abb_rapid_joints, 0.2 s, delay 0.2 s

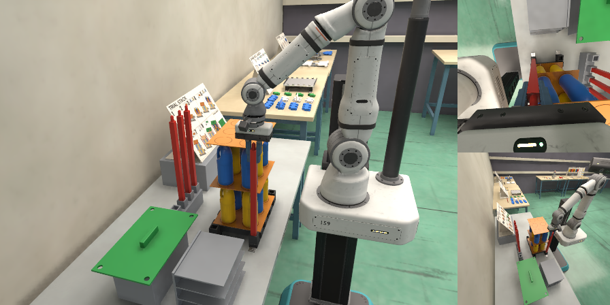R joints 80 -8 139 0 47 99, 109 -285 363, 0 -1 -100, 0 -100 1, 19. Torso joints 553. Base. Camera 1071 -20 868, -85 -31 -43, -32 95 -5
MoveAbsJ [80.3,-7.5,139.3,0.2,47.4,99.4], vmax, fine, tool0;
g_MoveTo 19.4;
Set_torso [552.7];
Set_base [0.0,0.0,0.0];

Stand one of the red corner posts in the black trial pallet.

MoveAbsJ [80.5,-7.2,139.6,0.4,46.7,99.1], vmax, fine, tool0;
g_MoveTo 13.6;
